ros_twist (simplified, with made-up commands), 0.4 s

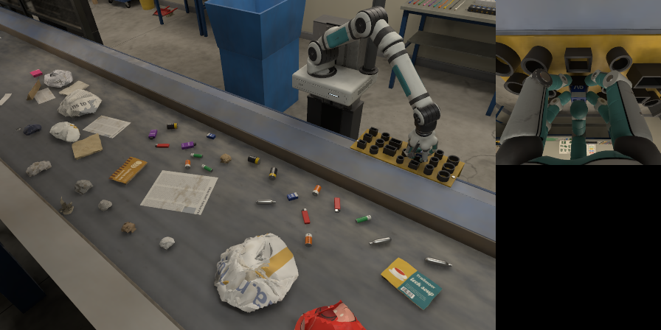R 214 578 182, -32 0 -95, -77 -59 26, 33, tips 0 -31 147, 29 -9 147, 13 17 148, 13 -17 93, -19 -7 149. Base. Camera 1488 843 1189, -53 -53 -66, -65 76 -8

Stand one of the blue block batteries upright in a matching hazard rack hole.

twist: {linear: {x: 0.000, y: 0.000, z: 0.000}, angular: {x: 0.00, y: 0.00, z: 0.00}}
gripper: {position: 0.036}
thumb: {thumb_x: 0.000, thumb_y: 0.000, thumb_z: 0.000}
index: {index_x: 0.000, index_y: 0.000, index_z: 0.000}
middle: {middle_x: 0.012, middle_y: 0.012, middle_z: -0.001}
ring: {ring_x: 0.000, ring_y: 0.000, ring_z: 0.000}
little: {little_x: -0.016, little_y: -0.006, little_z: 0.000}
cmd_vel: {linear: {x: 0.000, y: 0.000}, angular: {z: 0.000}}
